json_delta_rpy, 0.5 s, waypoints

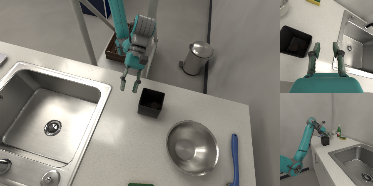R 882 293 1056, 76 -1 -65, 29 -89 35, 40. Camera 1176 386 1575, -48 -8 -87, -26 96 6

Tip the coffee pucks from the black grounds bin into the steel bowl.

{"arm": {"position": {"x": -27.5, "y": 56.8, "z": -0.6}, "rotation": {"roll": 21.6, "pitch": -1.0, "yaw": -17.3}}}
